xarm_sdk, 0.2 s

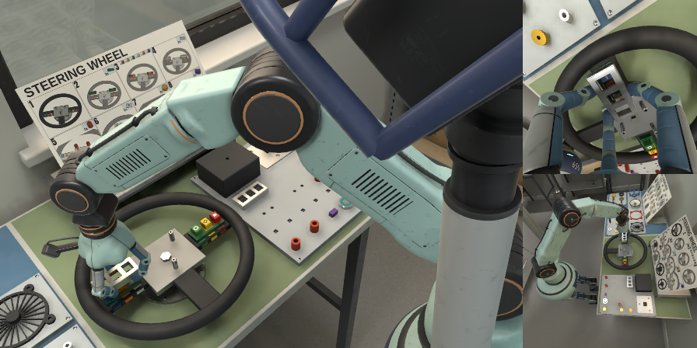R 487 297 88, 3 0 -100, 43 -90 1, 45, tips 0 -30 146, 31 18 147, -24 11 145. Base. Camera -84 494 823, 51 -53 -68, -75 -66 -5
arm.set_servo_cartesian([487.3, 297.1, 87.9, 179.2, -1.3, 25.8])
arm.set_gripper_position(272)
arm.move_thumb(0.0, -29.7, 145.6)
arm.move_index(31.0, 18.1, 147.1)
arm.move_middle(-24.0, 11.3, 144.9)
base.move(0.0, 0.0, 0.0)

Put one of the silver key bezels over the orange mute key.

arm.set_servo_cartesian([487.4, 297.1, 82.9, 179.2, -1.4, 25.8])
arm.set_gripper_position(184)
arm.move_thumb(0.0, -25.6, 144.2)
arm.move_index(20.9, 11.1, 144.1)
arm.move_middle(-19.3, 11.5, 143.5)
